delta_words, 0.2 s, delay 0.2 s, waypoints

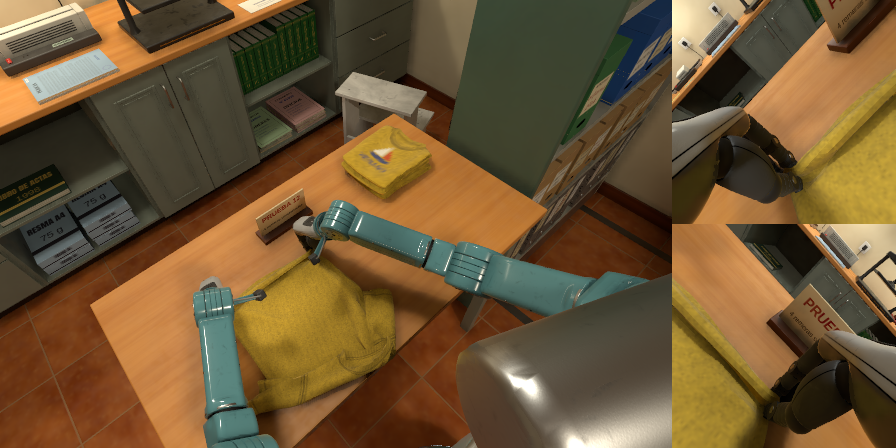R -111 863 580, 0 100 1, -72 0 70, 2, tips 15 32 124, 20 47 125, 4 50 125. L -306 864 423, 0 100 1, 58 0 -81, 0, tips 15 -36 125, 22 -50 125, 2 -47 125. Base. Camera 880, -4 80 60, 100 5 0

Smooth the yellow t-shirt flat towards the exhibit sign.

R right 1 down 4 away 1 tipaway 0 close 2t504533487i499481490m501489494 L left 1 down 4 tipaway 0 open 1t504468485i497519490m503511494 B500501500
